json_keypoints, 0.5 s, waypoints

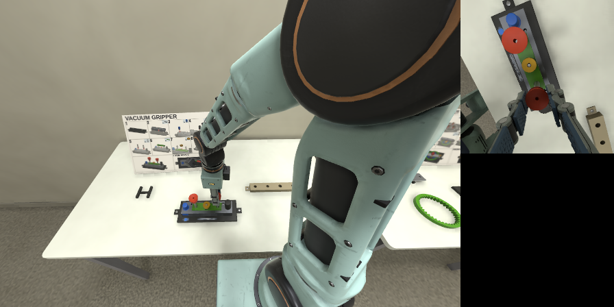R 312 177 129, -1 0 -100, 100 -9 -1, 33. Base. Camera 1 133 675, 70 -2 -71, -2 -100 0
{"arm": {"points": [313.0, 177.3, 248.7, 286.0, 179.5, 128.9, 338.7, 174.7, 128.6]}, "base": [0.0, 0.0, 0.000]}

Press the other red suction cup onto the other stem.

{"arm": {"points": [313.0, 177.1, 244.9, 302.5, 177.9, 124.9, 322.4, 176.2, 124.9]}}
